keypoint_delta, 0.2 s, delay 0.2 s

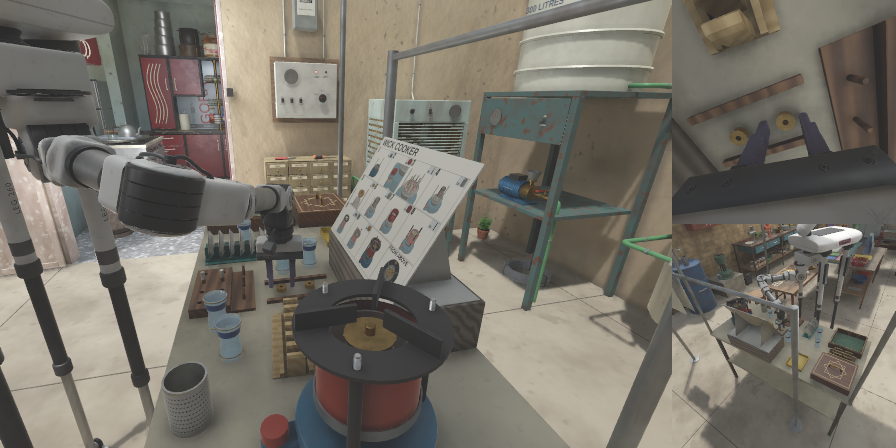R -132 443 755, 0 100 -1, -99 0 -12, 42. Base. Camera 471, 1 35 94, 100 -2 0

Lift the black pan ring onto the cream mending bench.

R524432455484501503513501500 B500500500
